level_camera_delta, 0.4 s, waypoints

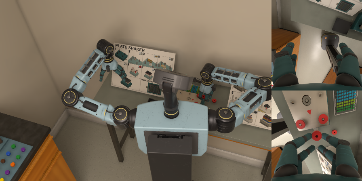R 228 1509 1233, 0 100 1, 56 -1 83, 22, tips 19 -19 131, 19 19 131, -19 12 129, -19 -12 129. L -288 1293 1255, 0 100 0, 99 0 -13, 112, tips 19 66 131, 19 -66 131, -19 -66 131, -19 66 131. Base. Camera 1638, -9 75 66, 99 12 0

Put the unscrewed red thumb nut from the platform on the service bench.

R539555470498545500485t500504498i500493498m500500500r500501500 L500500500500500500500 B500500500
